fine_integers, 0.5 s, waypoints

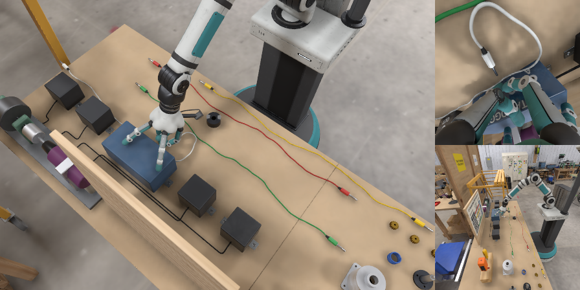R 707 -47 46, 36 1 -93, 93 0 36, 158, tips 0 28 97, 1 -3 138, 69 94 129, -69 96 129, -11 -5 146. Base. Camera 1014 408 1008, -38 -29 -88, -63 78 1
70651,-4730,4577,20213,20201,3888,15810,0,2759,9750,137,-278,13808,6939,9426,12940,-6898,9588,12863,-1109,-543,14627,0,0,0

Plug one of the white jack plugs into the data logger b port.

68652,-4794,4977,20244,20263,3817,15305,0,2757,9849,20,-241,13731,6969,9111,13062,-6656,9428,12970,-970,-489,14557,56,10,9
